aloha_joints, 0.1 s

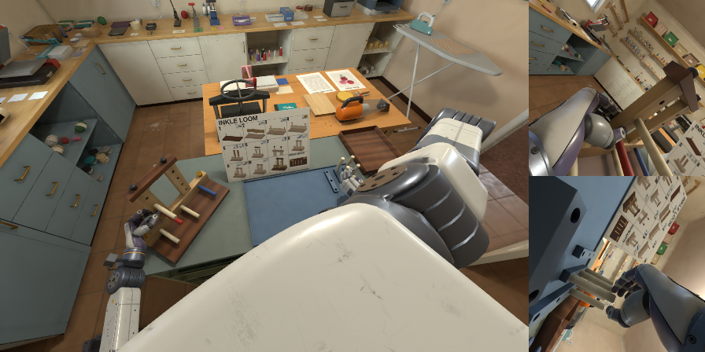R joints 25 79 -121 101 -53 -98 84, 214 -609 976, 33 -92 -20, 94 34 0, 25, tips 15 27 124, 21 67 125, 5 67 125, -13 67 122, -28 69 109. L joints -1 17 -15 83 -50 18 150, 560 115 997, 39 -91 -10, -92 -39 -2, 16, tips 17 -32 124, 19 -63 126, 4 -63 126, -12 -63 122, -27 -59 108. Torso joints 912. Base. Camera 104 -44 1612, 45 -34 -82, -61 -79 0
[-0.012, 0.290, -0.270, 1.448, -0.877, 0.317, 2.611, 0.17, 0.017, -0.032, 0.124, 0.019, -0.063, 0.126, 0.004, -0.063, 0.126, -0.012, -0.063, 0.122, -0.027, -0.059, 0.108, 0.431, 1.383, -2.114, 1.755, -0.918, -1.710, 1.473, 0.26, 0.015, 0.027, 0.124, 0.021, 0.067, 0.125, 0.005, 0.067, 0.125, -0.013, 0.067, 0.122, -0.028, 0.069, 0.109, 0.912, 0.000, 0.000, 0.000]

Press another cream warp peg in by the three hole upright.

[-0.015, 0.265, -0.250, 1.418, -0.864, 0.346, 2.598, 0.01, 0.018, -0.061, 0.112, 0.020, -0.043, 0.119, 0.005, -0.054, 0.122, -0.012, -0.059, 0.120, -0.027, -0.059, 0.108, 0.415, 1.338, -2.108, 1.708, -0.896, -1.715, 1.485, 0.27, 0.015, 0.027, 0.124, 0.021, 0.067, 0.126, 0.005, 0.067, 0.125, -0.013, 0.067, 0.122, -0.027, 0.070, 0.109, 0.911, 0.000, 0.000, 0.000]
